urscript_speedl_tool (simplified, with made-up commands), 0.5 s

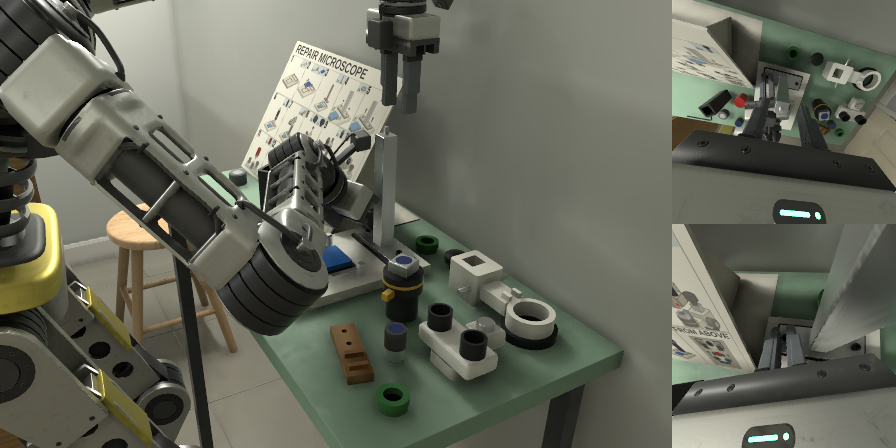R 47 440 893, 50 70 51, 73 -2 -69, 9. L 88 234 864, 0 100 0, 48 0 -88, 40. Base. Camera 484, 0 44 90, 100 1 0

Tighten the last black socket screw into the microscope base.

right: speedl(in_tool([0.000, -0.003, 0.000, -0.51, -0.01, 0.50]), a=5)
right: rq_move(254)
left: speedl(in_tool([0.000, 0.000, 0.000, 0.00, 0.00, 0.00]), a=5)
left: rq_move(163)
set_base([0.000, 0.000, 0.000])
